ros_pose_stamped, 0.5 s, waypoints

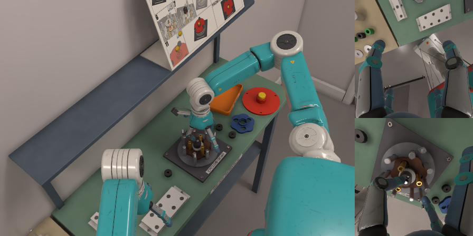R 371 -417 95, -1 0 -100, -67 -75 1, 47, tips 0 -30 123, 96 0 109, 0 30 123, -96 0 109. L 419 17 322, 0 0 -100, 0 -100 0, 126, tips 0 73 123, 73 0 123, 0 -73 123, -73 0 123. Camera 197 328 1100, 21 -61 -77, -96 -27 -5
right_pose: {position: {x: 0.3706, y: -0.4166, z: 0.0946}, orientation: {x: 0.935, y: -0.356, z: -0.005, w: 0.002}}
right_gripper: {position: 0.0474}
right_thumb: {thumb_x: 0.0000, thumb_y: -0.0304, thumb_z: 0.1231}
right_index: {index_x: 0.0960, index_y: 0.0000, index_z: 0.1086}
right_middle: {middle_x: 0.0000, middle_y: 0.0303, middle_z: 0.1232}
right_ring: {ring_x: -0.0958, ring_y: 0.0000, ring_z: 0.1086}
left_pose: {position: {x: 0.4190, y: 0.0170, z: 0.3223}, orientation: {x: 1.000, y: 0.000, z: -0.001, w: 0.000}}
left_gripper: {position: 0.1261}
left_thumb: {thumb_x: 0.0000, thumb_y: 0.0727, thumb_z: 0.1231}
left_index: {index_x: 0.0728, index_y: 0.0000, index_z: 0.1231}
left_middle: {middle_x: 0.0000, middle_y: -0.0728, middle_z: 0.1231}
left_ring: {ring_x: -0.0728, ring_y: 0.0000, ring_z: 0.1231}

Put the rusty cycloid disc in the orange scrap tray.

right_pose: {position: {x: 0.3797, y: -0.3993, z: 0.0889}, orientation: {x: 0.943, y: -0.332, z: -0.005, w: -0.002}}
right_gripper: {position: 0.0472}
right_thumb: {thumb_x: 0.0000, thumb_y: -0.0306, thumb_z: 0.1234}
right_index: {index_x: 0.0967, index_y: 0.0000, index_z: 0.1088}
right_middle: {middle_x: 0.0000, middle_y: 0.0306, middle_z: 0.1233}
right_ring: {ring_x: -0.0959, ring_y: 0.0000, ring_z: 0.1085}
left_pose: {position: {x: 0.4187, y: 0.0170, z: 0.3225}, orientation: {x: 1.000, y: 0.000, z: -0.001, w: 0.000}}
